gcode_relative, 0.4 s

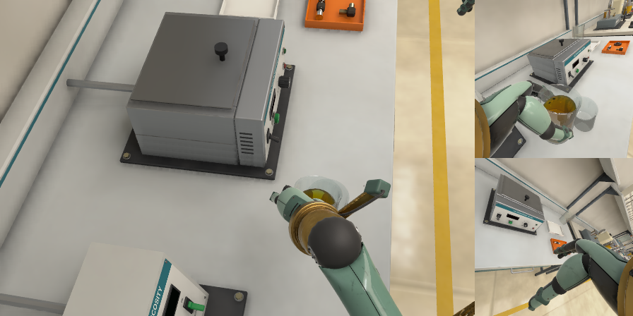R 328 14 301, 0 0 -100, 100 0 0, 81, tips 13 -10 103, 18 89 104, 3 90 105. L 310 340 145, 9 -50 -86, -96 -29 7, 58, tips 13 -5 104, 17 -75 105, 3 -75 105. Camera 9 619 819, 53 -29 -80, -56 -83 -7

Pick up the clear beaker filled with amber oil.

T1 G91 G1 X0.2 Y0.2 Z-0.1
T2 G91 G1 X0.5 Y-1.4 Z-3.1 A1.9 B0.8 C0.0 S43.1
